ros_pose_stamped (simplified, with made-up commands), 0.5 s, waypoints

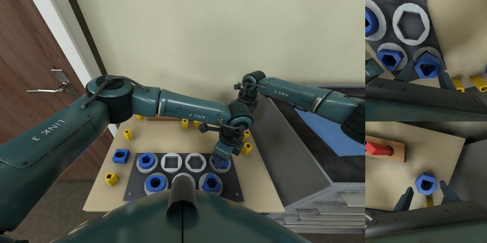R 562 -258 50, 1 0 -100, 40 -92 0, 68. L 362 -144 57, -1 -1 -100, 81 -59 0, 56. Base. Head 0 46. Camera 110 0 510, 70 0 -72, 0 -100 0
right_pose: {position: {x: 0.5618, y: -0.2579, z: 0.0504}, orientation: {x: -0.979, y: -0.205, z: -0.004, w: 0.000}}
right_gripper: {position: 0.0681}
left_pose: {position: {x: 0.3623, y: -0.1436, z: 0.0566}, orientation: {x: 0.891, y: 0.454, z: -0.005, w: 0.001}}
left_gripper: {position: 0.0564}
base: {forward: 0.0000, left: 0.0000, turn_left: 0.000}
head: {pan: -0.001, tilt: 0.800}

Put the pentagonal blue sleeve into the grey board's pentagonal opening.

right_pose: {position: {x: 0.5615, y: -0.2585, z: 0.0502}, orientation: {x: -0.979, y: -0.205, z: -0.004, w: 0.000}}
left_pose: {position: {x: 0.3623, y: -0.1436, z: 0.0446}, orientation: {x: 0.891, y: 0.453, z: -0.005, w: 0.001}}
left_gripper: {position: 0.0464}
base: {forward: 0.0005, left: 0.0004, turn_left: 0.000}
